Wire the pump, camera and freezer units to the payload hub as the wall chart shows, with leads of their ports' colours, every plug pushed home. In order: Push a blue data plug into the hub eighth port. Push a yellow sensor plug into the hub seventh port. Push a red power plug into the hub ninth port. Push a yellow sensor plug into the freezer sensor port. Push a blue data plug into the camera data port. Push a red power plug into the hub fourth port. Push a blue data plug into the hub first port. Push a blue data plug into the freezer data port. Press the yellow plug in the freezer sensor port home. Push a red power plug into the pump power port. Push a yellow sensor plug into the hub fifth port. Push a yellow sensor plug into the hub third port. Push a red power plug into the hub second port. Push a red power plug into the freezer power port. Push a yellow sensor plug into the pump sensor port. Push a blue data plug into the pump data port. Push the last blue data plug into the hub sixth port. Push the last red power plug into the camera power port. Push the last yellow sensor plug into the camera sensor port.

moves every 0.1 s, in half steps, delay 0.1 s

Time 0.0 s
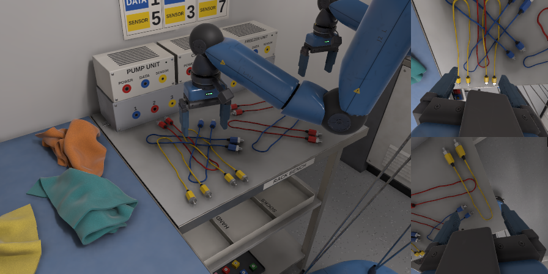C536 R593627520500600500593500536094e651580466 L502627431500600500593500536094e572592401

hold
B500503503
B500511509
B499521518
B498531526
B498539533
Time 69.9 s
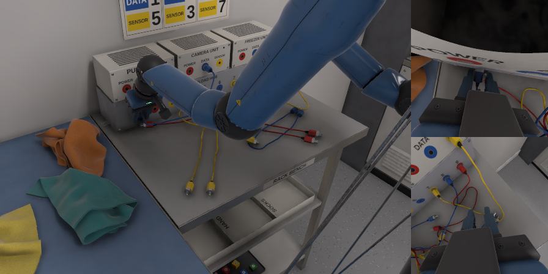C536 R570626511498587549600500503023e626600430 L451647474471588539581500559029e519589391

R516552476494572501500
R514546477495566503500
R514540477495558503500 L500498500
R513534483495550503500
R510528486497540502500
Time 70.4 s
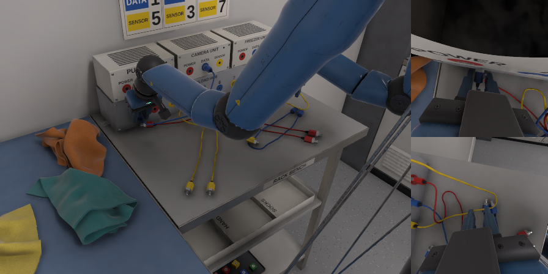C536 R574638505523590538586500448023e622599433 L450647474472588539581500559029e519589391

R507522489498530501500
R505514492498522501500
R502506496498512501500
hold
hold
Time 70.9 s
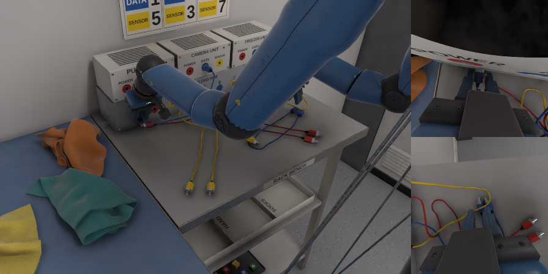C536 R576644503531591529569500427023e619598435 L450647474472588539581500559029e519589391

hold
hold
hold
R502500499
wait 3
R515504512506500494500
R527506525513500487500
R534508533516500483500
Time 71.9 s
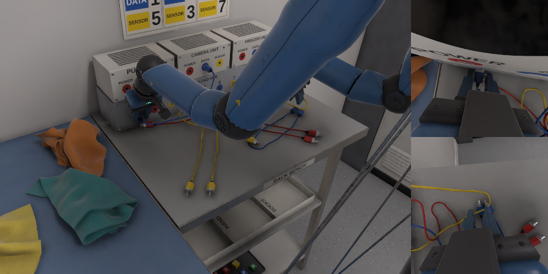C536 R578645505534589532569500427023e619598435 L450647474472588539581500559029e519589391

R534508533516498483500
R531508531517498485500
R525510525513500487500
R517514516508500490500
R510516508504500495500
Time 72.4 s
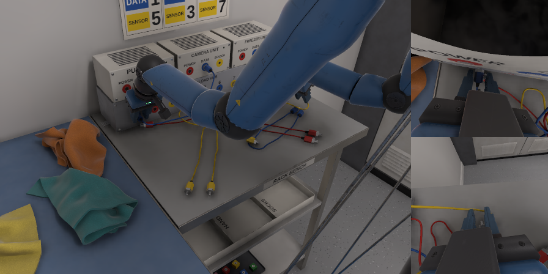C536 R586647513545578543569500428023e620598435 L450647474472588539581500559029e519589391

R504510502
hold
hold
R500500500
R500504500
R500508500
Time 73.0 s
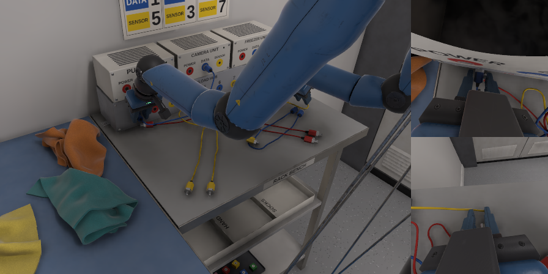C536 R587649513546577544569500428023e620598435 L450647474472588539581500559029e519589391

R500512500502500499500
R500512500
R500510500
R499510498
R498510497
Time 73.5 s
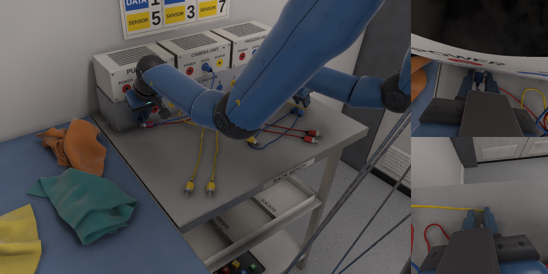C536 R587653514546577544569500428023e619598435 L450647474472588539581500559029e519589391

R498510497
R496506493
R495504491
R494502490
R494502490
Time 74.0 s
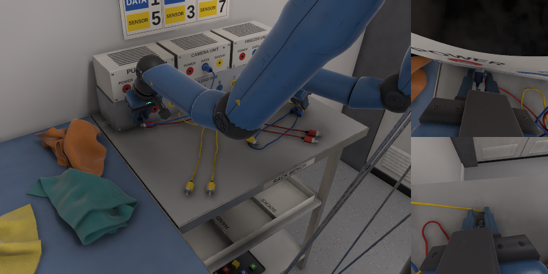C536 R586654512546576545569500428023e619598435 L450647474472588539581500559029e519589391

R494502490
R492502491
R492502491
R494502490
R494502490
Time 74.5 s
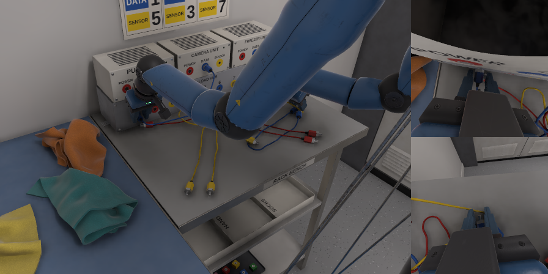C536 R583654510547576545569500428023e618598435 L450647474472588539581500559029e519589391

R492502491
R492502491
R493504488
R493504488
R494502490
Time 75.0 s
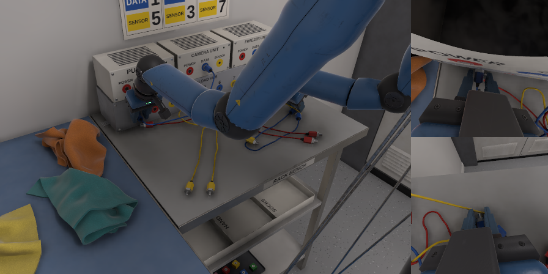C536 R581654508546576545569500428023e618598434 L450647474472588539581500559029e519589391

R504502502
R508502505
hold
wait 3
R501502497
R498502492498500501500
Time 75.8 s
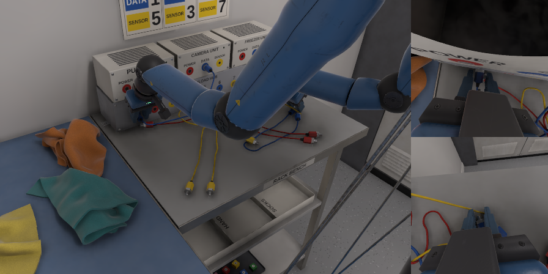C536 R581654508546576545569500428022e617598434 L450647474472588539581500559029e519589391

R495502489
R494502490
R494502490
R494502487
R494502487
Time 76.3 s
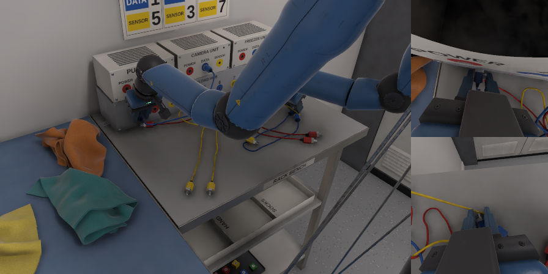C536 R579654506546577545569501428023e617598434 L450647474472588539581500559029e519589391

hold
R500502496
R501502497497502499490
R502502496497502499490
R502502496498500501490
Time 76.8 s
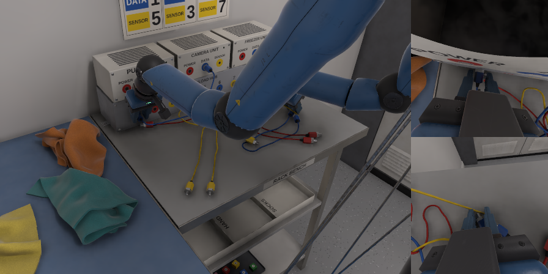C536 R578654505546577545569500428023e616598434 L450647474472588539581500559029e519589391

R502502496498500501490
R502502496498500501490
R502502499498500501490
hold
hold
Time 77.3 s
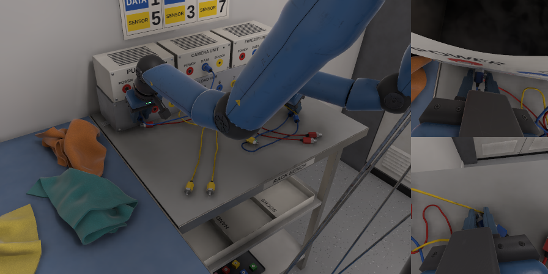C536 R578654505545577544570500428019e617598434 L450647474472588539581500559029e519589391

hold
hold
hold
R500500500500500500500
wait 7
R500500500500500500510
R500500500500500500507
hold
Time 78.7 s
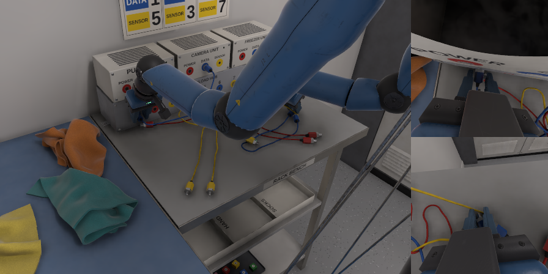C536 R578654505546577545570500428019e617598434 L450647474472588539581500559029e519589391

hold
hold
hold
R501500497502500499500
R494500490506502491500
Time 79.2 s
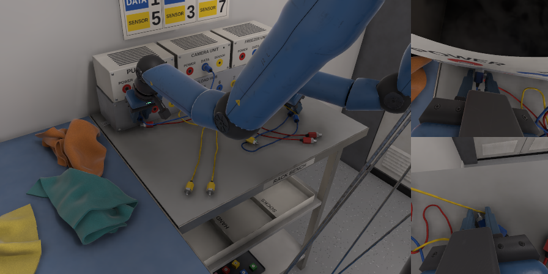C536 R578654505546577545570500428026e617598434 L450647474472588539581500559029e519589391

R487502482512502485500
R484504482514500484500
R487504482512500485500
R491504485510500489500
R494506487506500491500
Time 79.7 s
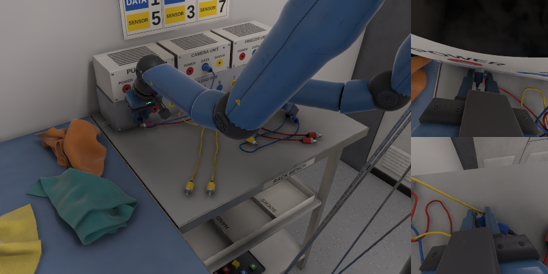C536 R574654502555565553570500428025e612597434 L450647474472588539581500559029e519589391

hold
R503506493500500500490
R503506493498502501490
R503506493498502501490
hold
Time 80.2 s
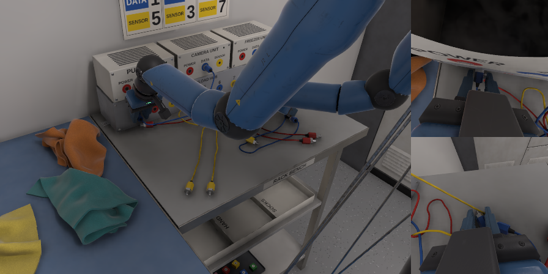C536 R574653501556561555570500428025e610596434 L450647474472588539581500559029e519589391

hold
R502506496498500501491
R502506496498500501491
R502506496497502502491
hold
